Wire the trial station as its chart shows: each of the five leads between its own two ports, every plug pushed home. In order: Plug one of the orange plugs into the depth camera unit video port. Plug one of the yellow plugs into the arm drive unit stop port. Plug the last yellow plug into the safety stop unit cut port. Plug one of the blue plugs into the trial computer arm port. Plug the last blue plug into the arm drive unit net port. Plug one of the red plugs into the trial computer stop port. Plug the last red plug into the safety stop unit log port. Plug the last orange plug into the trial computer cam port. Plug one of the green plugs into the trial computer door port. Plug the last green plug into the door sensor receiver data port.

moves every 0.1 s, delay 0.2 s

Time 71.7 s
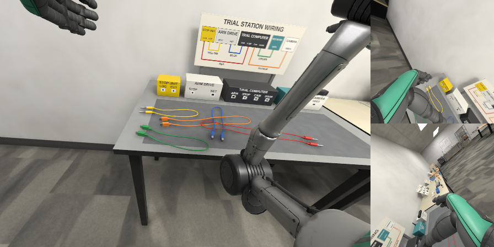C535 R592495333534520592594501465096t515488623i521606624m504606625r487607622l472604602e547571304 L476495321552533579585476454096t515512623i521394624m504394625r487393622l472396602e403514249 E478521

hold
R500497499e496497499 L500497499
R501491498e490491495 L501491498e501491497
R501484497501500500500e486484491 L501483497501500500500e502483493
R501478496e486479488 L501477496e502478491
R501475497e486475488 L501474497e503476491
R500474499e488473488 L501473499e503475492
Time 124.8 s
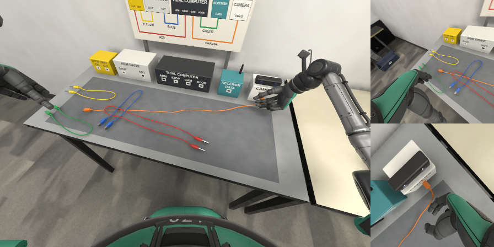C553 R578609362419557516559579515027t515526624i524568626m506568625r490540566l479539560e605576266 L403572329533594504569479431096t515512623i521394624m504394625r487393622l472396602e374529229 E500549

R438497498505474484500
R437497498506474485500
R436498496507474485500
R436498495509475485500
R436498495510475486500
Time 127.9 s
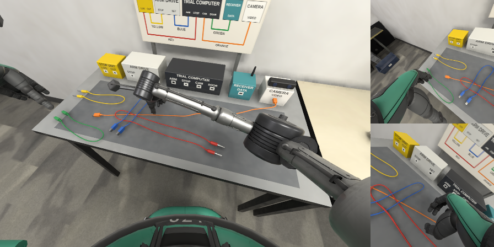C553 R471610353491600499506501600027t515526624i524568626m506568625r490540566l479539560e552571294 L402572329532595504569479431096t515512623i521394624m504394625r487393622l472396602e374529229 E500549

B521562492
B522565491
B523566491
B523568491
B523569491
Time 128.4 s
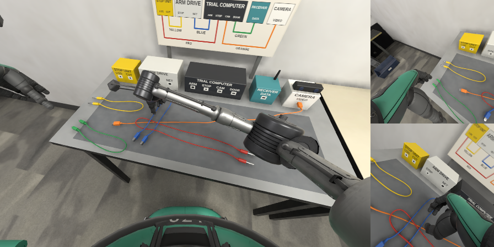C553 R471610353491600499506501600027t515526624i524568626m506568625r490540566l479539560e552571294 L403572329532594504569479431096t515512623i521394624m504394625r487393622l472396602e374529229 E500549

B523568491
B523567491
B522565491
B521562491
B520559492
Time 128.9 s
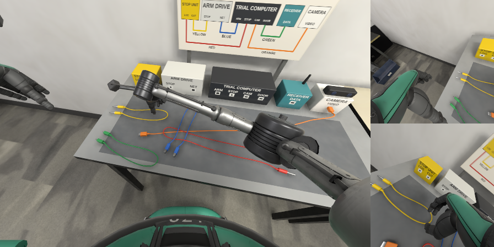C553 R471610353491600499506501600027t515526624i524568626m506568625r490540566l479539560e552571294 L403572329533594504569479431096t515512623i521394624m504394625r487393622l472396602e374529229 E500549

B519555492
B517550493
B515545494
B513540495
B511533496
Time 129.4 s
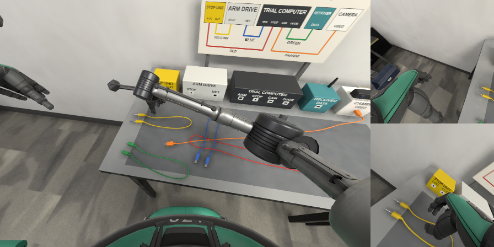C553 R471610353491600499506501600027t515526624i524568626m506568625r490540566l479539560e553571294 L403572329533594504569479431096t515512623i521394624m504394625r487393622l472396602e375529229 E500549

B509526496
B507519497
B504512498
hold
hold
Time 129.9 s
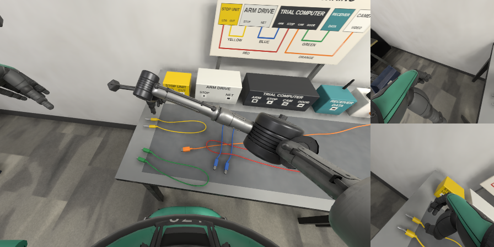C553 R471610353491600499506501600027t515526624i524568626m506568625r490540566l479539560e553571294 L403572329533594504569479431096t515512623i521394624m504394625r487393622l472396602e375529229 E500549

hold
hold
hold
hold
hold
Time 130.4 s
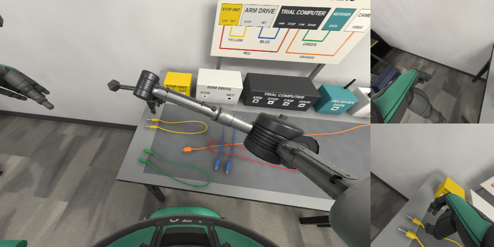C553 R471610353491600499506501600027t515526624i524568626m506568625r490540566l479539560e552571294 L402572329532594504569479431096t515512623i521394624m504394625r487393622l472396602e374529229 E500549

hold
R503510499
R504520499
R504522499
R503517499
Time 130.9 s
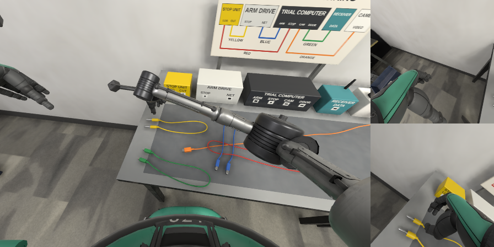C553 R471611353491600499506501600027t515526624i524568626m506568625r490540566l479539560e552572294 L403572329533594504569479431096t515512623i521394624m504394625r487393622l472396602e374529229 E500549

R503512499
R503509499501501500500
R501505500
R500502500
hold
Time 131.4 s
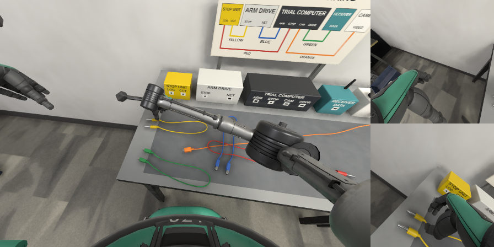C553 R473620353491600500507501600027t515526624i524568626m506568625r490540566l479539560e554575292 L403572329533594504569479431096t515512623i521394624m504394625r487393622l472396602e374529229 E500549

hold
hold
R496505500
R492512500
R490515500500499500500
R491514501
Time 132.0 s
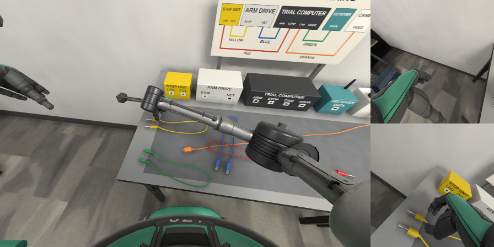C553 R472621353491600500507501600027t515526624i524568626m506568625r490540566l479539560e553575291 L403572329533594504569479431096t515512623i521394624m504394625r487393622l472396602e374529229 E500549

R495512500
R499509500
hold
hold
hold
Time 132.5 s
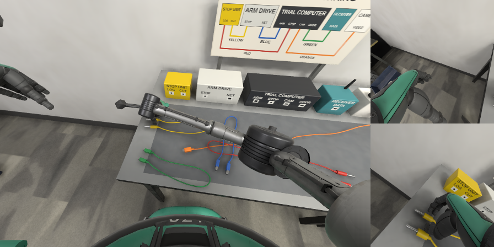C553 R469628353491600500506501600027t515526624i524568626m506567625r490540566l479539560e549576290 L403572329533594504569479431096t515512623i521394624m504394625r487393622l472396602e374529229 E500549

Rm501501501
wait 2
R502501499t500504500i500494500m500496501
R504501499
R504502499t500504500i500493499m500495500
R502503500t500504500i500493499m500495500
Ri500494500m500495500
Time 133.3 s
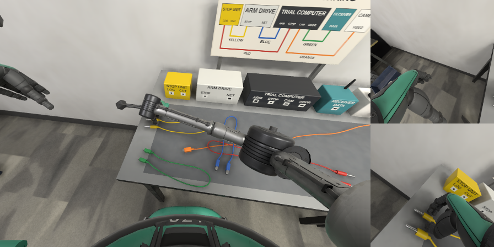C553 R470628353491600500506500600021t515528624i524563626m507565625r490540566l479539560e550577290 L403572329533594504569479431096t515512623i521394624m504394625r487393622l472396602e374529229 E500549

R501503499t500504500
Rt500499500i499500500m499495500
Rm500495500
hold
Rm500496501
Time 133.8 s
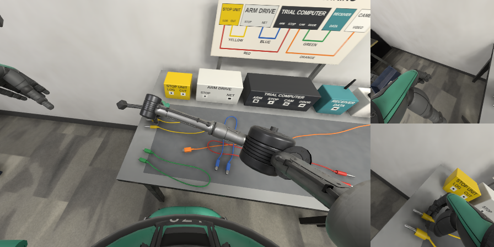C553 R470628353491600501506500600012t515532624i524558626m507559625r490540566l479539560e550577290 L403572329533594504569479431096t515512623i521394624m504394625r487393622l472396602e374529229 E500549

Rm500496501
Rm500496501
Rt500504499i500498499m500499499
Rt501513497i499495498m499497498r500501498l500501498
Rt501520494i499492497m499493496r500500497l501500497
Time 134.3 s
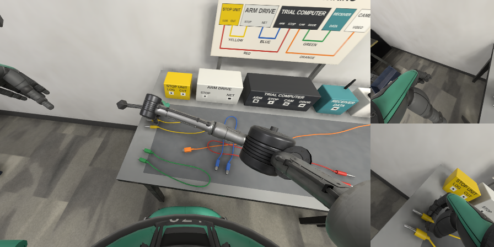C553 R470628354491600501506500600011t515530624i523558625m507554625r490540566l479539560e550577290 L403572329533594504569479431096t515512623i521394624m504394625r487393622l472396602e374529229 E500549

Rt502520493i499491497m499492496r500500497l501500497
R501501499r500500497l501501497
R501494500499501500500m499491496r500500497l501500497e502496504
R502484500498502500500r500500497l500500498e503493506
R508473500495508500500t502519494i498490497r500500497l500500498
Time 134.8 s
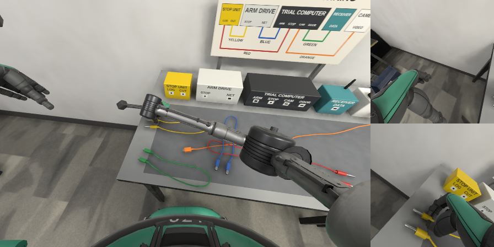C553 R470628353491600500506500600007t515534624i524556625m506554624r490540563l479539556e550577290 L403572329533594504569479431096t515512623i521394624m504394625r487393622l472396602e374529229 E500549

R514467500491515501500
R519469500487521502500r500501497l500501498
R524474500484525503500t502520493i498490496m499490495l500501498
R527479500484527505500
R528483500484528506500m500489495r499501499l500501499e506492506
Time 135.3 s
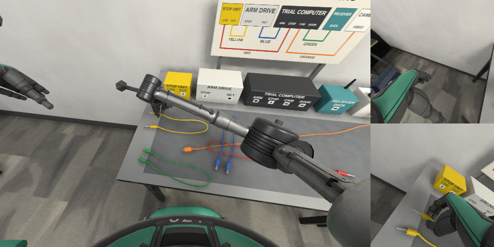C553 R475615353488599490526513596006t515534624i524556626m506554625r491540558l479540553e550573293 L403571329533594504569479431096t515512623i521394624m504394625r487393622l472396602e374529229 E500549

R530490500485528508500e517489508
R531494500486527509500e525488508
R532497499487527511500t502521493i497489496r500502499e532491505
R532500498488527512500e537494502
R532501498489527514500e539501496
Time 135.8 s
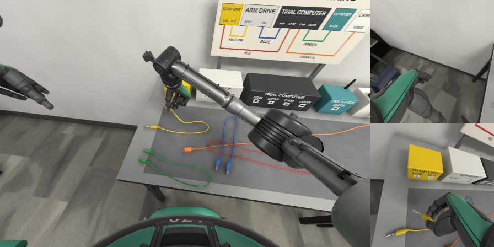C553 R490608352466590474563542565006t516533624i524556625m508553625r490541557l478541551e557569296 L403572329533594504569479431096t515512623i521394624m504394625r487393622l472396602e374529229 E500549

R533501497491527515500e536510488
R533502496493527515500e535517480
R533504495494527516500
R534512495496527517500
R536520495498525516500
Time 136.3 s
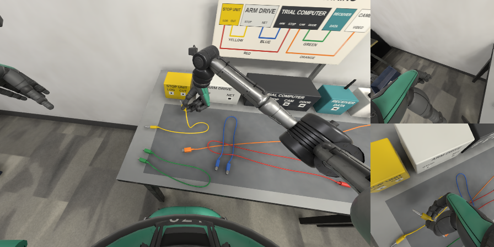C553 R505608351433573485570568520006t516533625i524556626m508553625r490543556l478541551e576572291 L403572329533594504569479431096t515512623i521394624m504394625r487393622l472396602e374529229 E500549

R532525495499520513500
R526525496500515509500e518517468
R517518498501509506500
R510511499501505503500
R504505500
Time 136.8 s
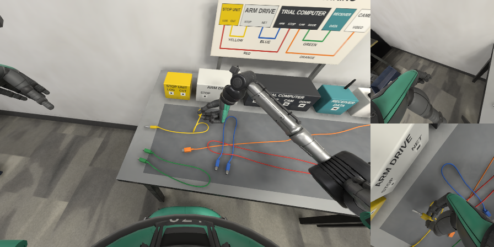C553 R522617350416553515552585491006t516533625i524556626m508553625r490543556l478541551e592583273 L403572329533594504569479431096t515512623i521394624m504394625r487393622l472396602e374529229 E500549

R501502499500501500500
hold
hold
hold
hold
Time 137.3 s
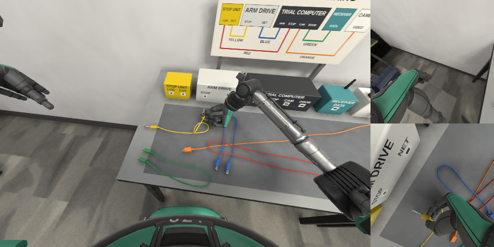C553 R524620349416550519549587489006t516533625i524556626m508553625r490543556l478541551e594584269 L403572329533594504569479431096t515512623i521394624m504394625r487393622l472396602e374529229 E500549

hold
R499500500
hold
R499500500
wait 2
R501500506
R502500513
R502501518
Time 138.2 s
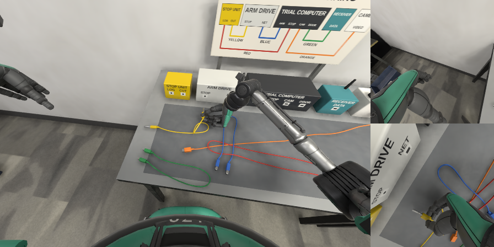C553 R524620350416550519549586489006t516533625i524556626m508553625r490543556l478541551e593585269 L403572329533594504569479431096t515512623i521394624m504394625r487393622l472396602e374529229 E500549

R503502522
R503502524501500500500
R504501523
R503501520501500500500
R502501517
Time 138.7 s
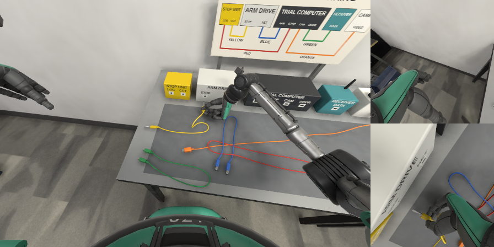C553 R525621361415550519549587489006t516533625i524556626m508553625r490543556l478541551e589583276 L403572329533594504569479431096t515512623i521394624m504394625r487393622l472396602e374529229 E500549

R502501512
R502500507
R501499506
R501500507
R501500506
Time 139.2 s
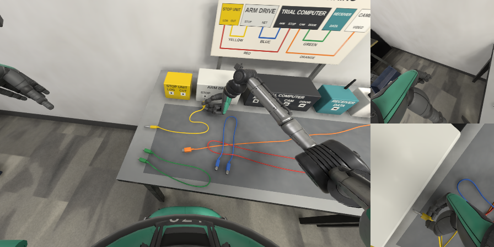C553 R527622368415550519549587490006t516533625i524556626m508553625r490543556l478541551e585580281 L403572329533594504569479431096t515512623i521394624m504394625r487393622l472396602e374529229 E500549

R501499505
R500499504
R500500503
R500500502
hold
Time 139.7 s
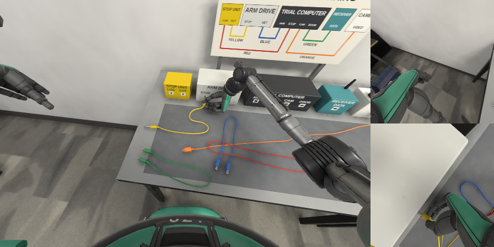C553 R527622371416550519549587490006t516533625i524556626m508553625r490543556l478541551e583579283 L403572329533594504569479431096t515512623i521394624m504394625r487393622l472396602e374529229 E500549

hold
hold
R501500504
R501500507
R501499508
R501499508
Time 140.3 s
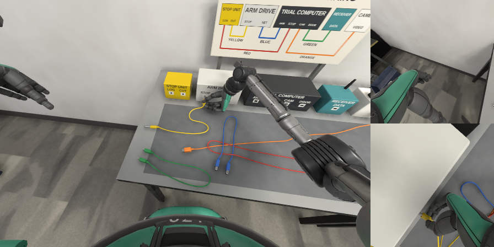C553 R527622372416550519549587490006t516533625i524556626m508553625r490543556l478541551e582578284 L403572329533594504569479431096t515512623i521394624m504394625r487393622l472396602e374529229 E500549

R501499508
R501499507
hold
R500500503
hold
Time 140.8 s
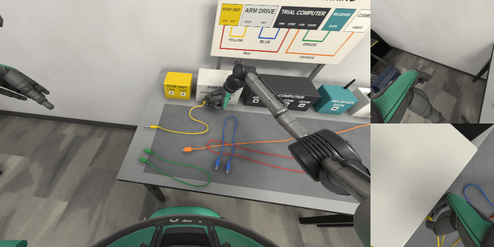C553 R528622375415550519549587490006t515533625i523555626m507553625r490543556l478541551e580577286 L403572329533594504569479431096t515512623i521394624m504394625r487393622l472396602e374529229 E500549

hold
R500500501
R500500500t501516495i499493498m498495497r500499502l500500501
R499500499t500505498i500502499m499503499r500499504l501497503
Rt500498500i500508500m500510500r500497507l501498505
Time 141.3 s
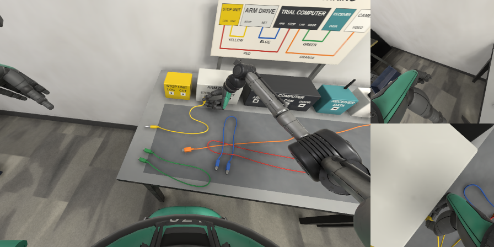C553 R528622375416550519549587490006t515533625i523555626m507553625r490543556l478541551e580577286 L403572329533594504569479431096t515512623i521394624m504394625r487393622l472396602e374529229 E500549

R498501496t500496500i500508500m500511500r500498508l500499504
R497501493i500506500r500499505l500500503
R498501493t499497500i500502500m500503500r500500502
R499500495t500499500r500500501l500500502
hold
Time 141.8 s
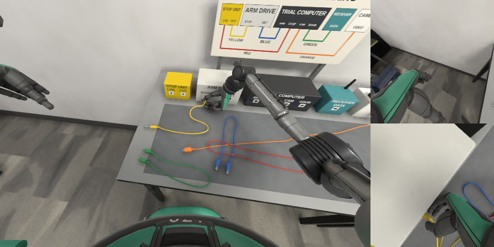C553 R527622373416550519549587490020t515530625i524564625m506565625r490540565l478539557e581578285 L403572329533594504569479431096t515512623i521394624m504394625r487393622l472396602e374529229 E500549

Rt500501500l500500502
hold
Rl501500501
Rt500503500i500497500m500498500
Rt500505500i500495500m500496500
Rt500505500i500494500m500496500
Rt500505500i500494500m500495500
Rt500505500i500494500m500495500
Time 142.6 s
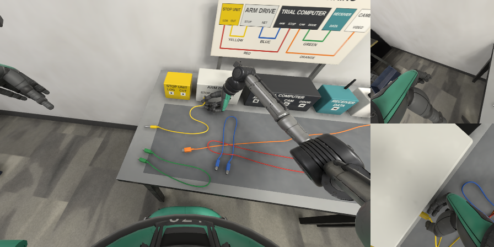C553 R527622372416550519549587490015t515532625i524562626m507563625r490540566l479539560e582579284 L403572329533594504569479431096t515512623i521394624m504394625r487393622l472396602e374529229 E500549

Rt500503500m500495500
Rt500500499i500499499m500495500
Rt500500499m500495500
Rm500495500
Rm500495500
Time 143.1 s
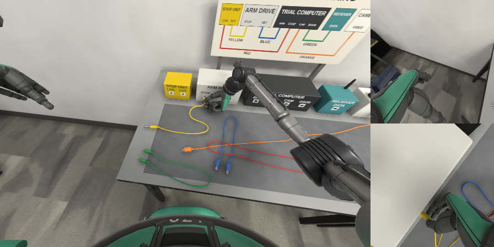C553 R527622372416550519549587490006t515535625i524557626m507555625r490540566l479539560e582579284 L403572329533594504569479431096t515512623i521394624m504394625r487393622l472396602e374529229 E500549

Rm500495500
Rt501508498i499496499m499497498
Rt502520493i498490497m499493495r500501498l500500498
Rt503524491i497488496m498491494r500500497
Rt502517494i498491497m499493496r500500497l501500497
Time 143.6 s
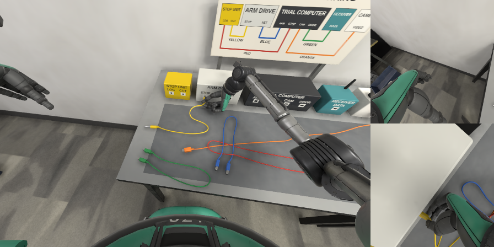C553 R527622372416550519549587490004t515534625i524557625m507549626r490540566l479539560e582579284 L403572329533594504569479431096t515512623i521394624m504394625r487393622l472396602e374529229 E500549

R500499501t503520492i498490496m499491495r500500497
R500499502t504524490i498488495m500490494r500500497l501500498
R501499504t504527488i497486494m499488493r500500497l500500498
R501499505t505530486i496484493m500487492r500500497l500500498
R501499507t506533484i496483492m501486491l500500498
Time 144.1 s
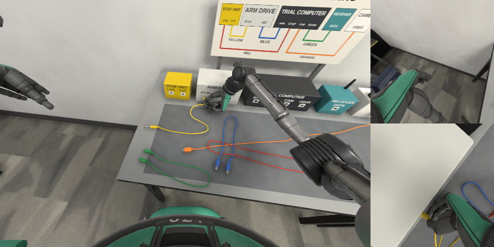C553 R527622372416550519549587490001t513537624i524556626m504549625r490540562l479539556e581578284 L403572329533594504569479431096t515512623i521394624m504394625r487393622l472396602e374529229 E500549

R502499510t506534483i497481492m498484491r500501497l500501498
R502499511l500501498
R502498512
R502498512t507536482i490483493m498484490r499501499l500501499
Rl500501499
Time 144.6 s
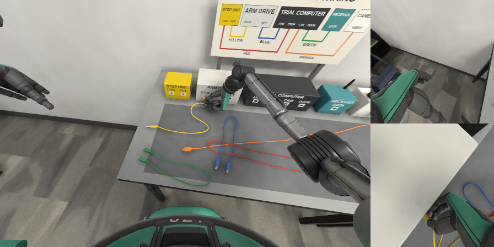C553 R527622374415550518549586489000t513537624i530555625m506548624r491541557l479540553e580577287 L403572329533594504569479431096t515512623i521394624m504394625r487393622l472396602e374529230 E500549

hold
Ri492481492r500502499l500501499
hold
hold
R501498508
